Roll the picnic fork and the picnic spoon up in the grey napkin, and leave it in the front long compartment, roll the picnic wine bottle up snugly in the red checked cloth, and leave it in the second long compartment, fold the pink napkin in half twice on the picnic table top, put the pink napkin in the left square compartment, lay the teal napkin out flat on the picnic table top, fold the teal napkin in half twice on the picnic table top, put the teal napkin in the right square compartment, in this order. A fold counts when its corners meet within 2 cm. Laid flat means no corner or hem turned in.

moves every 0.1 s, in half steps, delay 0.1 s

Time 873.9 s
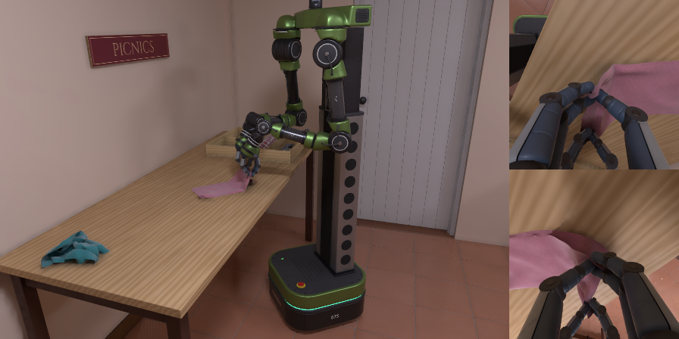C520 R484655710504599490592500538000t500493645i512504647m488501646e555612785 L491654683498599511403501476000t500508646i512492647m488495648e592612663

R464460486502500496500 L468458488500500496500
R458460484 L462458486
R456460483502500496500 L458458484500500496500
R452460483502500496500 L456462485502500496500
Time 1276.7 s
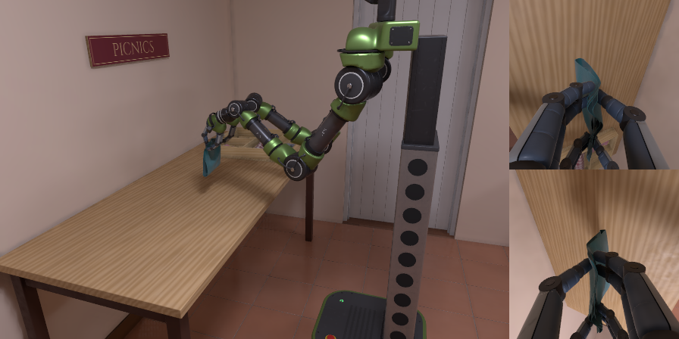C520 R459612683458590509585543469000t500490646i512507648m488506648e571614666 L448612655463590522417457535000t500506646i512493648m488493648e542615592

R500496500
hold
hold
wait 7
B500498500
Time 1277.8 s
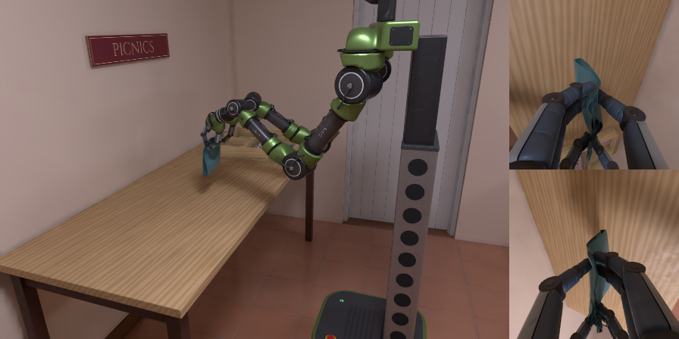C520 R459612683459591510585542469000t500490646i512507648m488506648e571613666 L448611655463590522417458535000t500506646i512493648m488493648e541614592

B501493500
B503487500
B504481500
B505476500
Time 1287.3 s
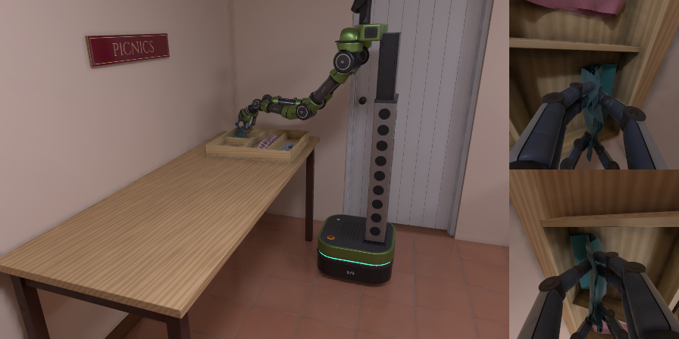C520 R483654910465593507588536470000t500490646i512507648m488506648e605608888 L473653882468593519414463535000t500506646i512493648m488493648e575608813

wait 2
R504500498500500498500 L504500496500500498500
R508504496 L506504494
R512508492498500496500 L512510492500500496500
R518514490498500494500 L516514490498500494500
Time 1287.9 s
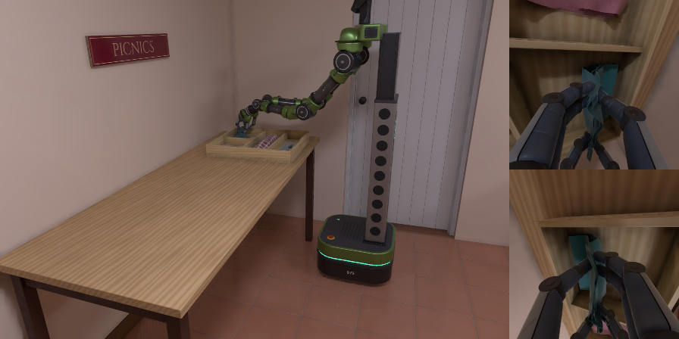C520 R484655910466594507589535469000t500490646i512507648m488506648e605609888 L473654881469593519413464535000t500506646i512493648m488493648e576609813

R520518490496500492500 L520516490498500492500
R520520490498500492500 L520518490498500492500
R520520490498500492500 L522520490498500492500
R520520490498500492500 L522518492496500492500
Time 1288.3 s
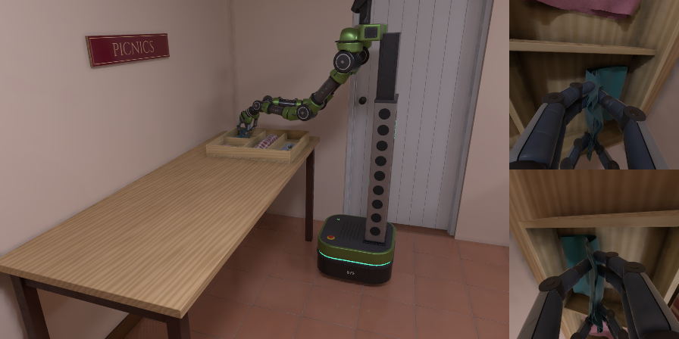C520 R487658908470595505590530469000t500490646i512507648m488506648e606609887 L476658880474595518412469535000t500506646i512493648m488493648e577610812

R520518490496500492500 L520518492496500492500
R518518492496500492500 L520518492496502492500
R518518492496500492500 L520520492498500492500
R518520492498500492500 L518520494498500490500
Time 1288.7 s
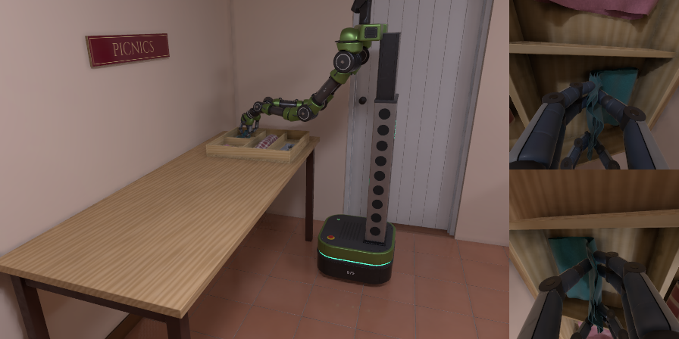C520 R490661907474597503591525468000t500490646i512507648m488506648e606610887 L480661878478596516411474536000t500506646i512493648m488493648e578611812

R518520494498500492500 L518520494498500490500
R518520494498500492500 L516520494496500490500
R514516496496500492500 L514516494
R512512498 L512512496498500494500
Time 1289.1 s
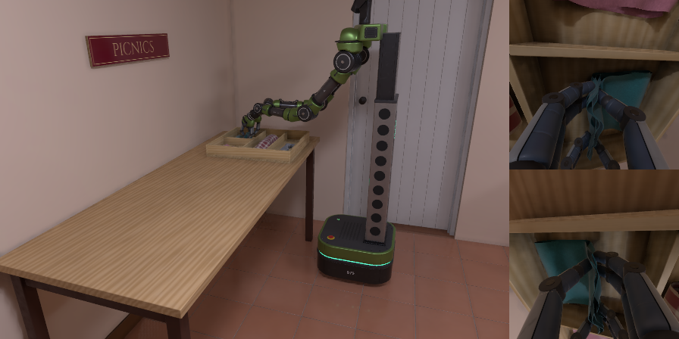C520 R493665905479598502592520468000t500490646i512507648m488507648e607610887 L482665878483598514409479537000t500506646i512493648m488493648e577610812

R508506498498500496500
hold
hold
L502498498
hold
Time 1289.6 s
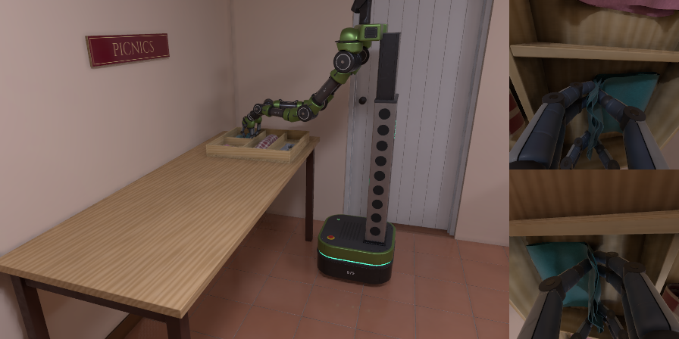C520 R493666905481598501593518468000t500490646i512507648m488507648e607610887 L483666877485598514409481537000t500506646i512493648m488493648e577610812

hold
R502496500t500516492i500488494m500487493 L502496498t500485492i500511494m500512494
R502494502t500504496i500499497m500499496 L500494498500500502500t500498496i500501497m500501497
R502492502t500491499i500511499m500511498 Lt500513499i500489499m500489499
R502492502t500486500i500515499m500515499 L500494498t500518500i500485500m500485500
R502490500t500484501i500515500m500517500 L502494500t500519501i500484501m500484501
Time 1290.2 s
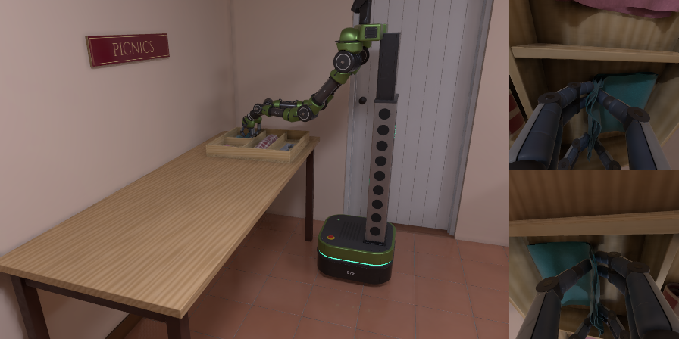C520 R493665906481598501593518468012t500485645i512514646m488514646e607610887 L483665877484598514409480537012t500514645i512486646m488486646e577611812

R504490500t500491500i500509500m500510500 L502494500t500510500i500491500m500491500
Rt500497500i500503500m500504500 Lt500503500i500497500m500497500
R504496500
hold
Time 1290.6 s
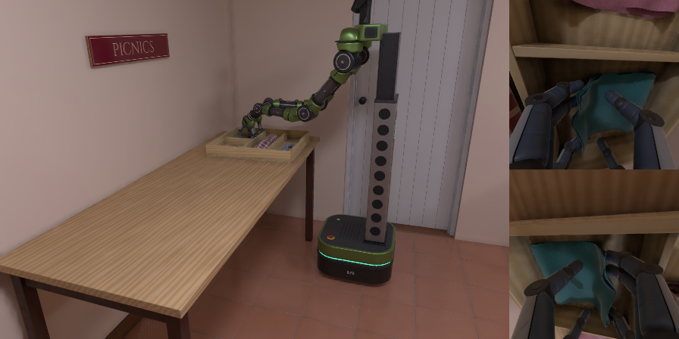C520 R494664906481598501593518468030t500476646i512523646m488523646e607610887 L483665877484598514409480537030t500524645i512477647m488477647e577611812

Rm500499500
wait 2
R502498500502498500500 L504496498
R504496500
R506494498 L508492498
R510492496 L508490498
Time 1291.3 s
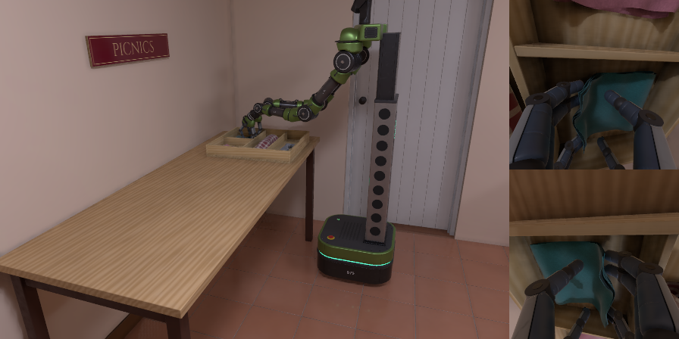C520 R494664906481598501593519469030t500476646i512523646m488522646e607611887 L483664877484598514409480537029t500524645i512477647m488477647e578611811

R512490494 L512488496
R512488494 L512486496
R512486494 L516486496
R514486494 L516486496498500500500
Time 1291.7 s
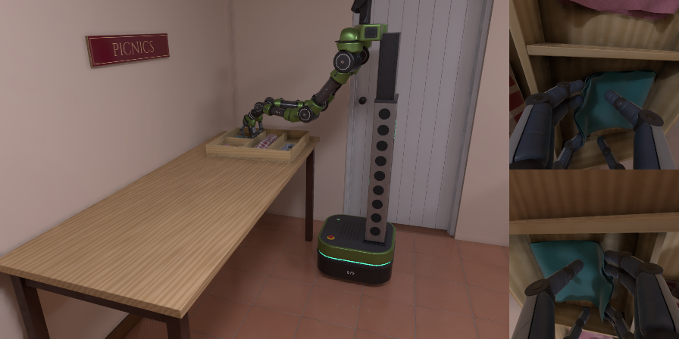C520 R495663905481598501593519469030t500476646i512523646m488522646e609612887 L485662877484598514409480537029t500524645i512477647m488477647e579612811

R514484494 L516484494
R516484494 L516482494500500502500
R518484494500500502500 L518482494
R520482494 L520482494
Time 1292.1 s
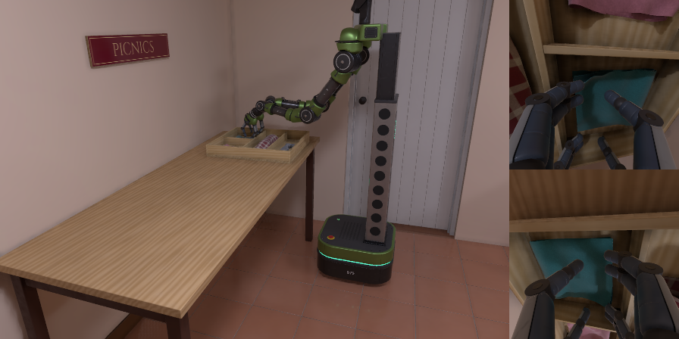C520 R498660904480598501593519469030t500476646i512523646m488522646e611614886 L487660876483598513409480537029t500524645i512477647m488477647e582614810

R518480492 L520480492
R518476492502500502500 L520480492500500502500
R516474492 L518476494
R518472492 L516474494
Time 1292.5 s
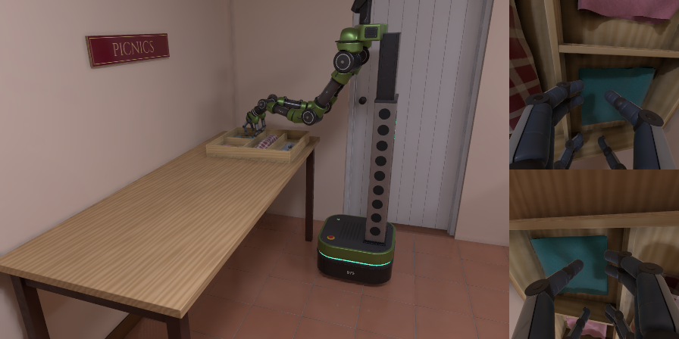C520 R500657903479598502593520469030t500476646i512523646m488522646e614616886 L490657875482597514410479537029t500524645i512477647m488477647e584616808

R518470494500500502500 L516470494500500502500
R518466494 L514464494
R516462496500500502500 L514458494502500502500
R510458496 L510456496502500502500
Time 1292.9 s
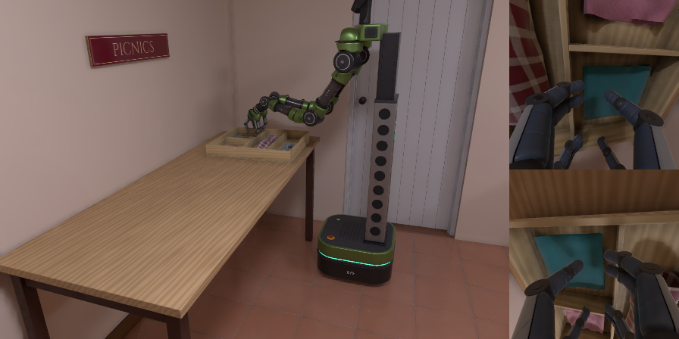C520 R503652902478598502593521469030t500476646i512523646m488522646e616617885 L492651874481597514410478537029t500524645i512477647m488477647e586617807

R506456498502500502500 L508456498
R502454500 L502454500500500502500
R498452502502500502500 L496450504
R494450504500500502500 L492450504500500502500
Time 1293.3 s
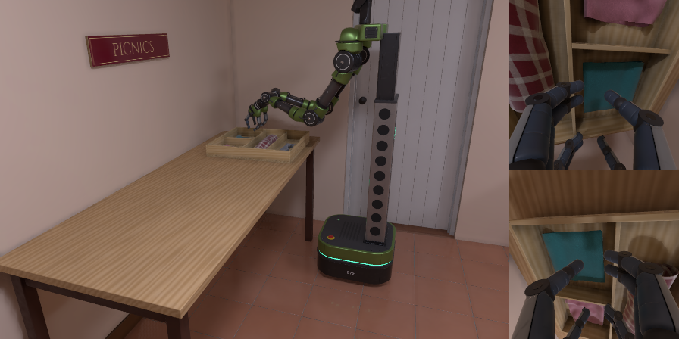C520 R503644902477597503592523469030t500476646i512523646m488522646e615617885 L493644874480597514410476537029t500524645i512477647m488477647e585617808

R490452504500500502500 L488452506
R488458506 L488458504500500502500
R488466504 L488466502
R490474502 L490474502
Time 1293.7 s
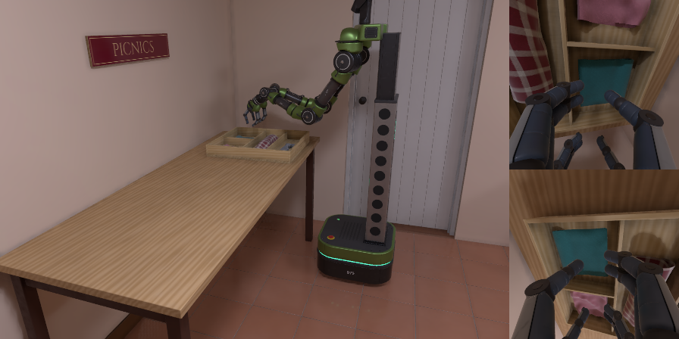C520 R501637903476597503592523469030t500476646i512523646m488522646e612615886 L490637875479597515410475537029t500524645i512477647m488477647e583614810

R494484500 L494484500
hold
hold
hold
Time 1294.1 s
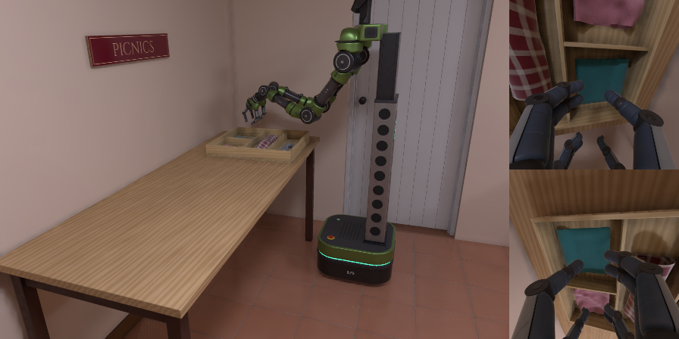C520 R500636903476597503592523469030t500476646i512523646m488522646e611614886 L489635875479597515410475537029t500524645i512477647m488477647e582614810

hold
R506492500502502502500t500492500i500509500m500509500 L498496494500498500500t500508500i500492500m500492500
R510484500502502504500t500483500i500517500m500517500 L494492488t500517500i500483500m500483500
R516476500502504506500t500476500i500524500m500525500 L488488480500496502500t500524500i500476500m500476500
R522468500502506508500t500473500i500527500m500527500 L484484474498494502500t500527500i500473500m500473500
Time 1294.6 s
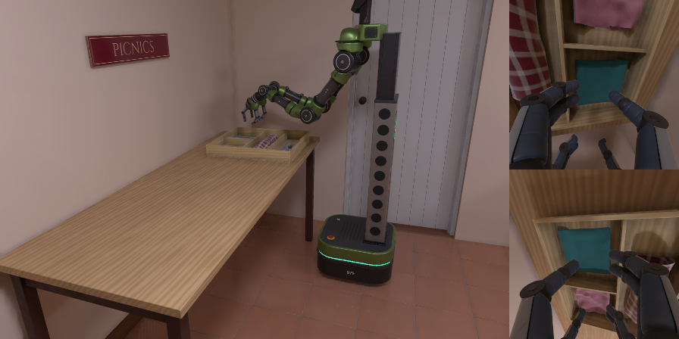C520 R501634903475597504591525468058t500462646i512536647m488536647e612614886 L488634874479597514410475536057t500538646i512464647m488464647e581613810

R526464500504506508500t500472500i500526500m500526500 L482482470t500528500i500473500m500473500
R526462500504506508500t500472499i500526500m500526500 L480480470498494500500t500528499i500471499m500471499
R526460500504506506500t500482500i500516501m500516501 L480480470498494500500t500518500i500483500m500482500
R528460500504508506500t500490499i500511499m500510500 L480482472498494500500t500510500i500488499m500488499
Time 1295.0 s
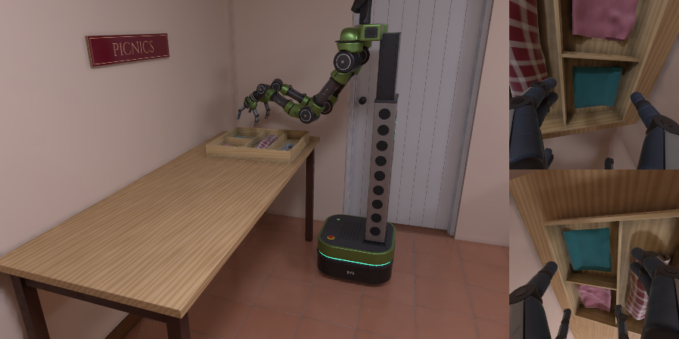C520 R505628903471595507589530466122t500429646i512568647m488568647e615616885 L484631869478597512409475533123t500571646i512431647m488430647e579612809

R528460500504508508500t500496499i500506499m500506499 L480482472498494502500t500504500
R528460500504508508500t500498500 L478482472498494502500
R526460502504506508500 L478480472498494502500i500499500m500499500
R526464502504506506500 L480482472498494500500
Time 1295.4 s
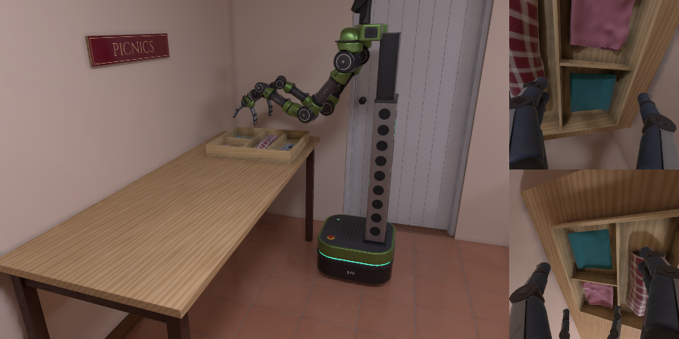C520 R509621904467594510586535462126t500425645i512573647m488573646e618618884 L480629864477597511408475530126t500575646i512426647m488426647e577611809

R522470502504506506500m500501500 L484486476498494500500
R516474500 L488488480
R510484500
R506490500502502502500
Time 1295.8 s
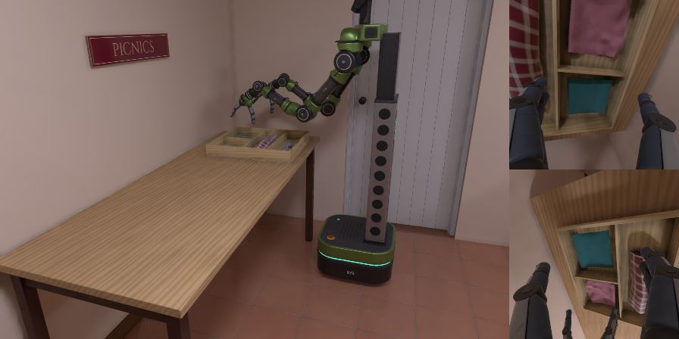C520 R512617904464593513584538461126t500425646i512574646m488574646e619619883 L478627861477597509407475528126t500575646i512426647m488426647e575610808

R504496500
hold
R504498500500500500500
hold
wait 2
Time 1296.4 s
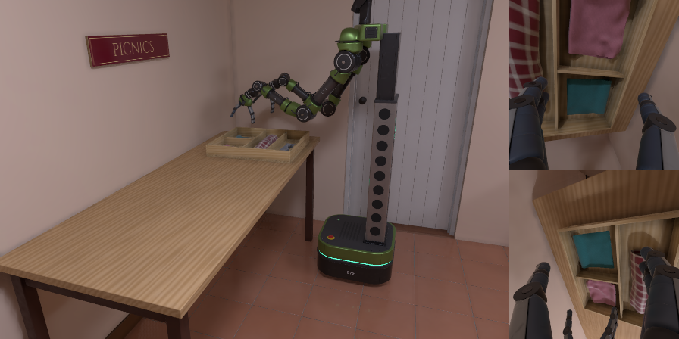C520 R512616904464592514584538461126t500425646i512574646m488574646e619619883 L478627861477597509407475528126t500575646i512426647m488426647e575610808

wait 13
B498500500
B492500500
B483500500
B474500500
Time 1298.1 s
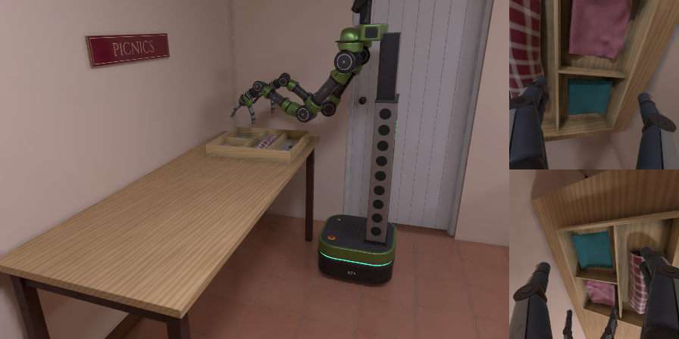C520 R515617903465593514584538461126t500425646i512574646m488574646e623619882 L480627860477597509407476528126t500575646i512426647m488426647e578610807

R508494496 B465499501
B457499501
B450499500
B445499500
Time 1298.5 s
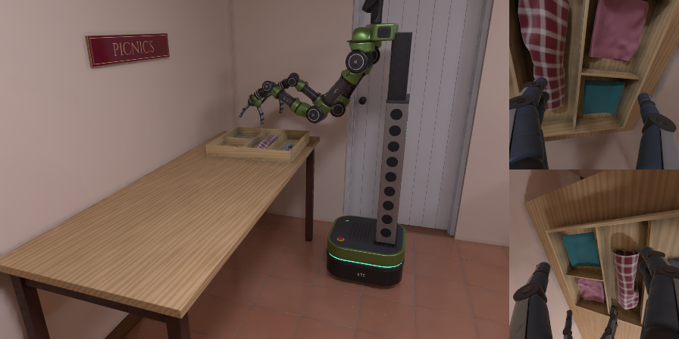C520 R532617896464592514584538461126t500425646i512574646m488574646e639619875 L498627853477597509407475528126t500575646i512426647m488426647e595611800

B440499501
B436499501
L502498498 B433499501
B431499501
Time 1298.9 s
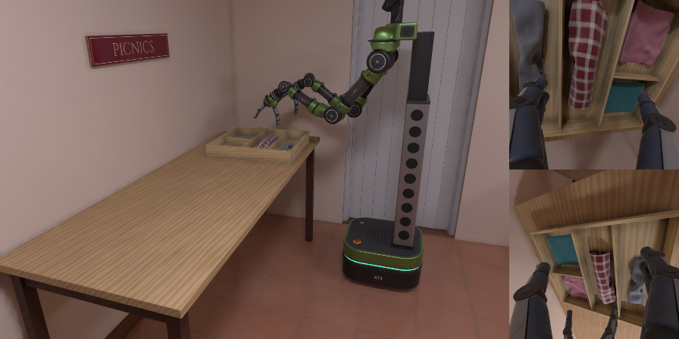C520 R558617886464592514584538461126t500425646i512574646m488574646e665619866 L524627843477597509407475527126t500575646i512426647m488426647e621610791

B431499500
B432499500
B434499501
B437499501
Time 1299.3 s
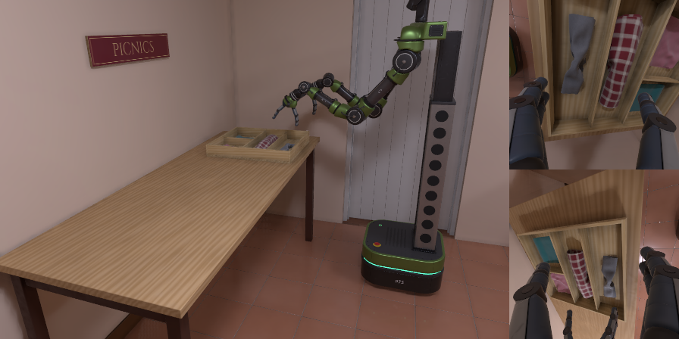C520 R586616875464592513584538461126t500425646i512574646m488574646e693619855 L552627832477597509407475527126t500575646i512426647m488426647e649610780

B442499500
B447499500
B454499501
B461499501
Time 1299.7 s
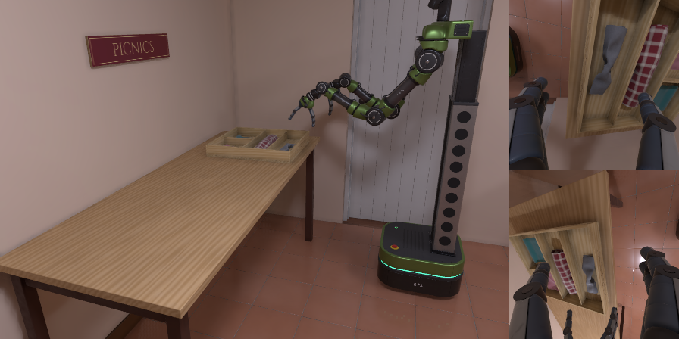C520 R608616867464592513584538461126t500425646i512574646m488574646e715619847 L574627823477597509407475527126t500575646i512426647m488426647e671610772

B469500500
B477500500
R500500500 B486500500
hold
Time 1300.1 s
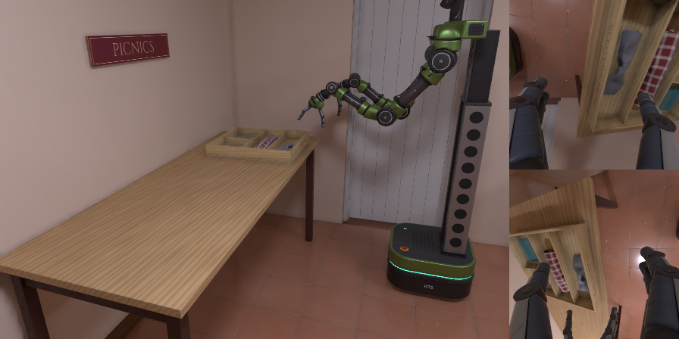C520 R618616863464592513584538461126t500425646i512574646m488574646e725619843 L584627819477597509407475527126t500575646i512426647m488426647e681610768

hold
B500500500
hold
hold
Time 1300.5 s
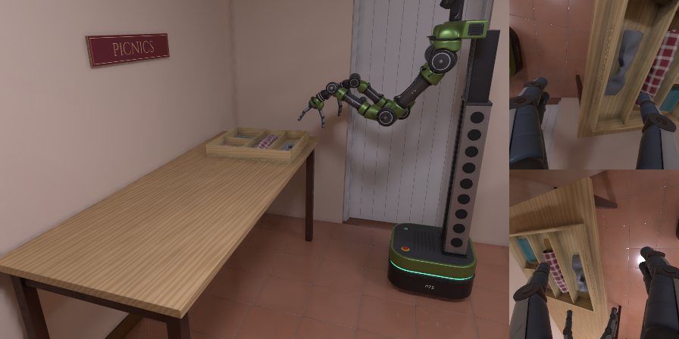C520 R617617863464592513584538461126t500425646i512574646m488574646e725619843 L583627820477597509407476527126t500575646i512426647m488426647e681610768

hold
hold
hold
hold
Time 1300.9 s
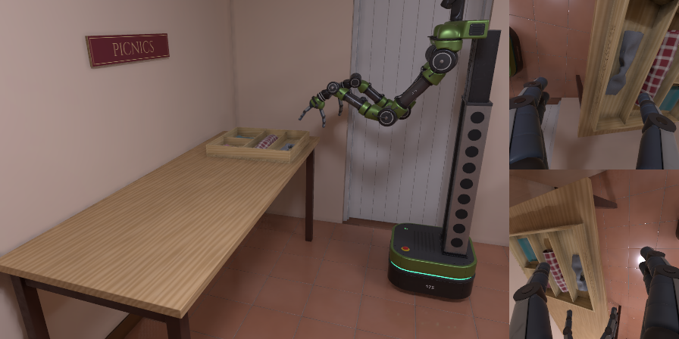C520 R618617863464592513584538461126t500425646i512574646m488574646e725619843 L584627819477597509407475527126t500575646i512426647m488426647e681610768

hold
hold
hold
hold
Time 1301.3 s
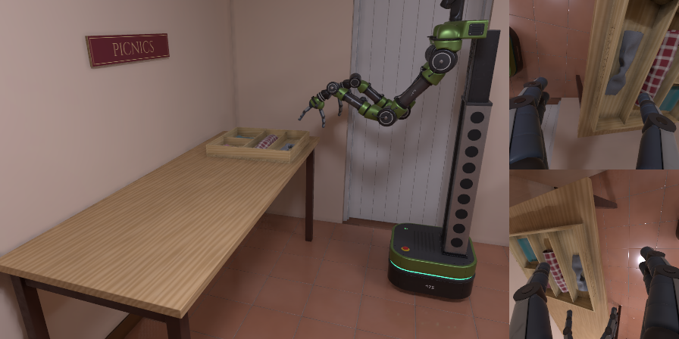C520 R618617863464592513584538461126t500425646i512574646m488574646e725619843 L584627819477597509407475527126t500575646i512426647m488426647e681610768

hold
hold
hold
hold
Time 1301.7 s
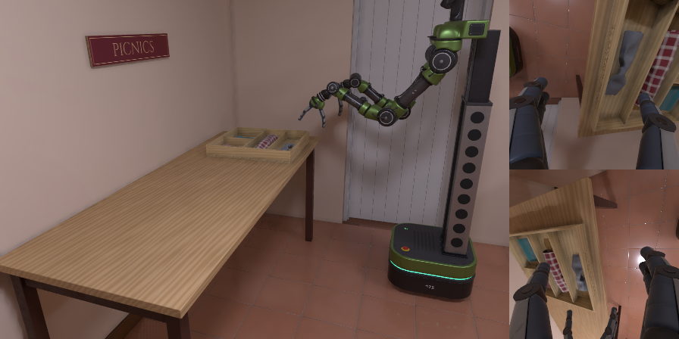C520 R618617863464592513584538461126t500425646i512574646m488574646e725619843 L584627819477597509407475527126t500575646i512426647m488426647e681610768

done
